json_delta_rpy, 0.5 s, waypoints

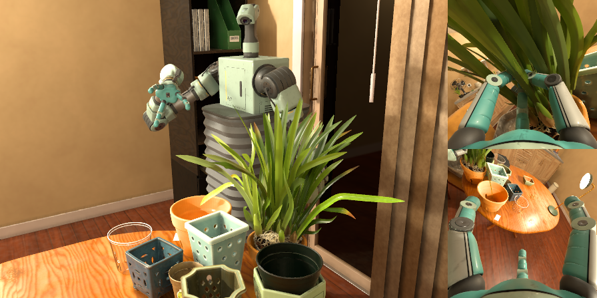R 429 58 1133, 46 80 -37, 87 -50 1, 142, tips 0 -82 147, 71 41 147, -71 41 147. L 333 632 980, 75 56 34, 60 -80 0, 0, tips 0 7 145, 5 -3 145, -5 -3 146. Camera 937 1420 1398, -46 -84 -28, -87 49 -3

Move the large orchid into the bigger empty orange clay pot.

{"right": {"position": {"x": -0.1, "y": -0.2, "z": 0.0}, "rotation": {"roll": 0.1, "pitch": -0.1, "yaw": 0.0}}, "left": {"position": {"x": 9.2, "y": -15.5, "z": 178.2}, "rotation": {"roll": 7.5, "pitch": -9.9, "yaw": -9.1}, "grip": 0.20, "thumb": {"thumb_x": 0.0, "thumb_y": -21.7, "thumb_z": -14.3}, "index": {"index_x": -26.0, "index_y": 14.9, "index_z": -23.0}, "middle": {"middle_x": 28.5, "middle_y": 16.6, "middle_z": -24.8}}}
